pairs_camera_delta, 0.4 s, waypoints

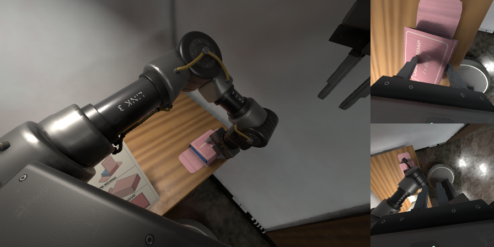R 250 -45 246, 0 64 77, 62 60 -50, 22. L 125 108 656, -24 35 90, 58 80 -16, 73. Base. Head 20 50. Camera 626, 0 -64 -77

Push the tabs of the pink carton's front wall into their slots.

R: position x=+0 y=+0 z=+0 | L: position x=+0 y=+3 z=+3 rotation rx=-0.2 ry=+0.1 rz=-0.1 grip=-1 | base forward=+0 left=+0 turn_left=+0.0
